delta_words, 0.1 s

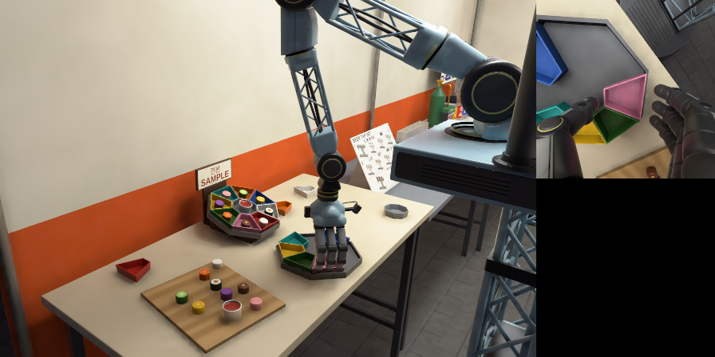R 176 654 1145, 1 100 -2, 13 -2 -99, 90, tips 0 -58 176, 30 55 178, 0 56 178, -30 56 178. Camera 717, 0 34 94, 100 -1 0

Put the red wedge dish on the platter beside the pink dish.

R left 17 up 22 near 1 cw 1 open 3t500498500i500503500m500502500r500502500
